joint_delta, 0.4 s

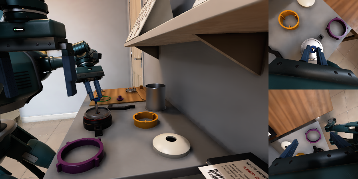R joints 152 78 -120 110 -67 115 136, 330 -394 220, 0 0 -100, -98 21 0, 110. L joints 95 13 -82 107 -99 73 -143, 401 -109 118, 24 -43 -87, -86 -51 1, 23. Torso joints 270. Base. Camera 466 -706 286, 14 96 -25, 99 -16 -4

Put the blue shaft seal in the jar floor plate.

R499500500499499500498500 L499492495496494500505477 B500500500
